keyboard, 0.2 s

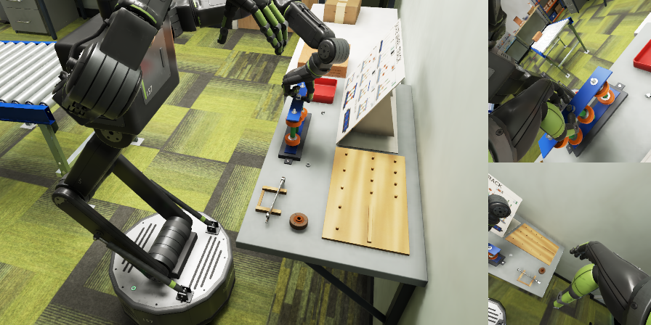R 3 318 707, 0 100 0, 96 0 -27, 96, tips 15 -12 123, 21 106 124, 4 106 125, -13 107 122, -28 104 102. L 144 656 1020, 0 100 0, 81 0 -58, 12, tips 17 -27 107, 18 -65 107, 7 -44 69, -10 -41 61, -21 -39 56. Base. Camera 1599, -2 67 75, 100 3 0

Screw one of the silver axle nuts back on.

L> d1 s1 q17 x1 middle 0 0 3 ring 0 0 2 little 0 0 1
